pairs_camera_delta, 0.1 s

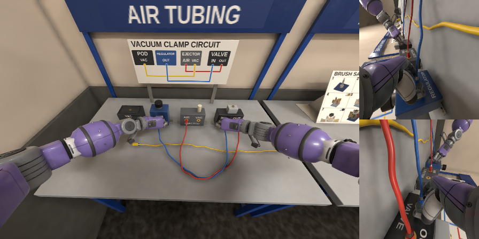R 247 14 689, 2 -25 97, -100 -1 2, 2, tips 19 34 106, 19 58 109, 7 45 62, -10 43 55. L -114 6 697, 5 -23 97, -100 -6 4, 2, tips 20 -35 105, 19 -58 108, 6 -45 62, -10 -44 55. Base. Head 2 45. Camera 542, 0 -71 -71

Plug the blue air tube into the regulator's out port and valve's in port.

R: position x=+1 y=-3 z=-1 rotation rx=+0.1 ry=+0.1 rz=+0.5 grip=-2 thumb thumb_x=+1 thumb_y=+20 thumb_z=-12 index index_x=+4 index_y=-21 index_z=-15 middle middle_x=+0 middle_y=+0 middle_z=+0 ring ring_x=+0 ring_y=+0 ring_z=+0 | L: position x=-2 y=-3 z=-1 rotation rx=+0.4 ry=-0.3 rz=-0.6 grip=-2 thumb thumb_x=+1 thumb_y=-21 thumb_z=-14 index index_x=+5 index_y=+22 index_z=-16 middle middle_x=+0 middle_y=+0 middle_z=+0 ring ring_x=+0 ring_y=+0 ring_z=+0 | base forward=+0 left=+0 turn_left=+0.0
